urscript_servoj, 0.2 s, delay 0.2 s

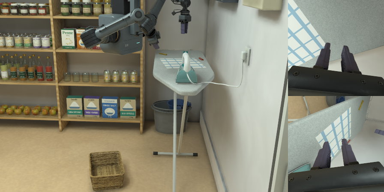R joints 95 66 -68 117 -69 49 133, 392 -161 1038, -16 76 -63, -44 52 73, 29. L joints 2 136 28 127 -76 52 146, 325 319 1060, 0 0 -100, 0 100 0, 29. Torso joints 396. Base. Camera 1482 -1874 1383, -54 78 -32, 82 57 1
servoj([1.6633, 1.1464, -1.1814, 2.0354, -1.2041, 0.8556, 2.3197]) # right
rq_move(176) # right
servoj([0.0365, 2.3777, 0.4968, 2.2242, -1.3209, 0.9144, 2.5488]) # left
rq_move(176) # left
set_torso([0.396])
set_base([0.000, 0.000, 0.0000])

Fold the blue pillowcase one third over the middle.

servoj([1.9482, 0.9216, -1.4166, 2.0890, -1.1665, 0.8325, 2.3725]) # right
servoj([0.0372, 2.3757, 0.4964, 2.2253, -1.3206, 0.9140, 2.5496]) # left
